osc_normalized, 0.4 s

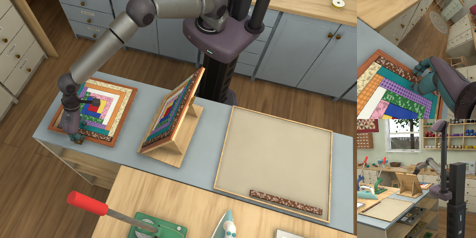R 767 -60 913, -14 -7 -99, 88 45 -16, 25, tips 14 27 124, 24 68 125, 6 67 125, -10 42 59, -21 41 53. Base. Camera 819 525 1894, -33 -31 -89, -70 72 1

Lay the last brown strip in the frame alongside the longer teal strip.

[-0.092, 0.207, 0.194, 0.000, 0.000, 0.000, 0.49, 0.000, 0.000, 0.000, 0.000, 0.000, 0.000, 0.000, -0.006, 0.000, 0.000, -0.007, 0.034, 0.003, -0.012, 0.021, 0.000, 0.000, 0.000]
